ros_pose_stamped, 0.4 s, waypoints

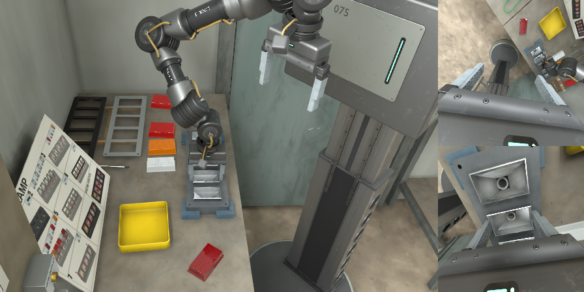R 257 -309 54, 0 0 -100, 76 -65 0, 83. L 314 -39 541, 0 0 -100, 0 -100 0, 110. Base. Camera 890 315 967, -55 -51 -66, -71 70 6
right_pose: {position: {x: 0.2569, y: -0.3087, z: 0.0539}, orientation: {x: -0.908, y: -0.418, z: -0.002, w: 0.000}}
right_gripper: {position: 0.0833}
left_pose: {position: {x: 0.3141, y: -0.0394, z: 0.5413}, orientation: {x: -1.000, y: 0.000, z: 0.000, w: 0.000}}
left_gripper: {position: 0.1100}
base: {forward: 0.0000, left: 0.0000, turn_left: 0.000}

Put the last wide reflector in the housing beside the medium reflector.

right_pose: {position: {x: 0.2567, y: -0.3091, z: 0.0530}, orientation: {x: -0.908, y: -0.418, z: 0.004, w: 0.001}}
right_gripper: {position: 0.0972}
left_pose: {position: {x: 0.3145, y: -0.0398, z: 0.5412}, orientation: {x: -1.000, y: 0.000, z: 0.000, w: 0.000}}
base: {forward: 0.0000, left: 0.0000, turn_left: 0.001}
